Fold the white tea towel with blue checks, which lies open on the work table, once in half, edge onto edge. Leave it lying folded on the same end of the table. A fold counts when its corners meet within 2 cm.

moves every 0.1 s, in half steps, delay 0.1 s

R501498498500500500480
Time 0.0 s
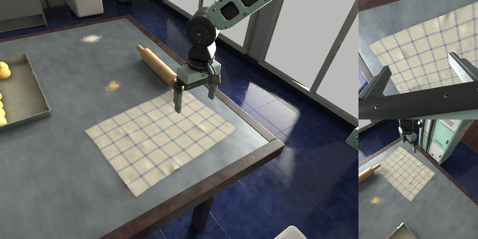C543 R516621394500600500416500445110e579508372

R489504487500510500500
R472514469500526500500
R458524457500536500500
R456526453500540500500
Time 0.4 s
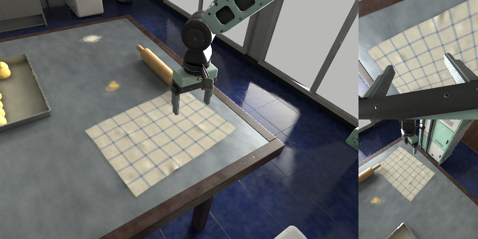C543 R512623390500600500411500455090e577510371

R456526453502540501500
R454524452502542501500
R456524453500540500500
R456524453500542500500
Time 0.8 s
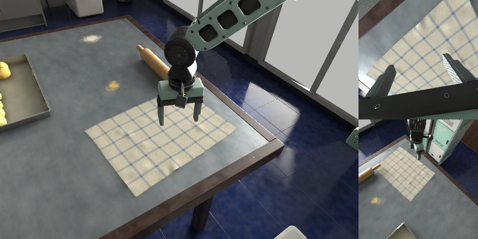C543 R503628381500600500402500482090e569516364

R456524453500540500500
R456524453501540503500
R455524455501540503500
R455526455500540500500
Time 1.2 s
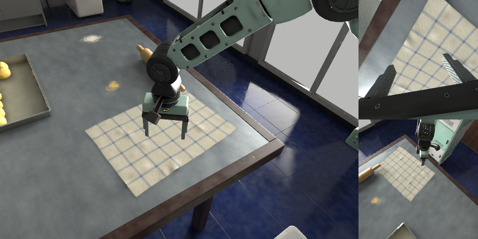C543 R494633372500600500401500511090e562523356

R456528453500540500500
R457528454500540500500
R458530457501540503500
R460534458499540502500
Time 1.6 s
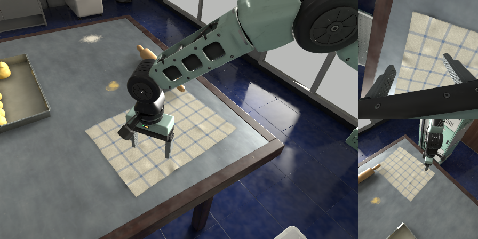C543 R485639362501600500408501539090e556533349

R460536458500540500500
R460538461500542500500
R462542462502542501500
R466546464502540501500
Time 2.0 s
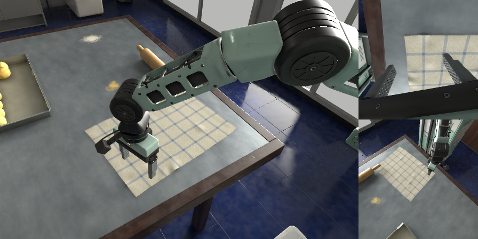C543 R477647354500600500423500564090e551544343

R475536471499530502500
R489518487499514502500
hold
hold
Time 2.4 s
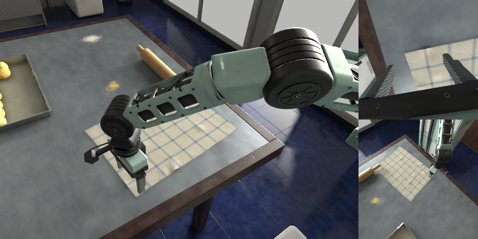C543 R473653350500600500435500576090e548554340

hold
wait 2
R503496499
hold
hold
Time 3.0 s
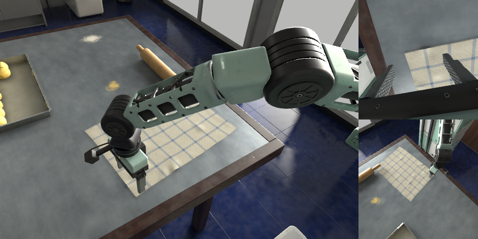C543 R473653350500600500435500576090e548554340

hold
R501524498500502500460
R499548497501504498460
R501556498501504498460
R500544500500504500500
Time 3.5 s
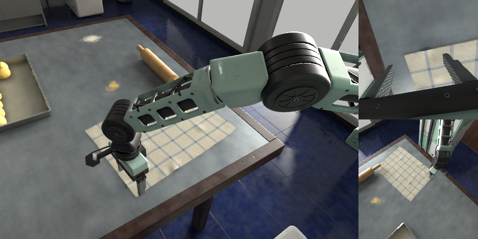C543 R473657350500600500436500576090e547558340

R500524500499502502464
hold
R501498498
hold
